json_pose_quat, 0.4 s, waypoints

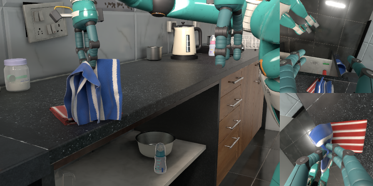R 637 -51 985, -7 22 -97, 28 -93 -23, 0, tips 0 -7 146, 12 6 147, -12 4 147. L 383 149 1012, -1 0 -100, 61 79 -1, 110, tips 0 64 145, 12 -63 147, -12 -62 147. Camera 682 698 1078, -21 -95 -22, -98 22 -1
{"right": {"position": [0.637, -0.051, 0.985], "rotation": [0.117, -0.983, -0.143, 0.017], "gripper": 0.000, "thumb": [0.000, -0.007, 0.146], "index": [0.012, 0.006, 0.147], "middle": [-0.012, 0.004, 0.147]}, "left": {"position": [0.383, 0.149, 1.012], "rotation": [0.004, -0.325, -0.946, 0.002], "gripper": 0.110, "thumb": [0.000, 0.064, 0.145], "index": [0.012, -0.063, 0.147], "middle": [-0.012, -0.062, 0.147]}}

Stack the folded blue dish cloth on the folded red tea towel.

{"right": {"position": [0.661, -0.135, 0.911], "rotation": [0.179, -0.973, -0.141, 0.028], "thumb": [0.000, 0.025, 0.124], "index": [0.012, -0.021, 0.132], "middle": [-0.012, -0.022, 0.132]}, "left": {"position": [0.384, 0.149, 1.012], "thumb": [0.000, 0.065, 0.146]}}
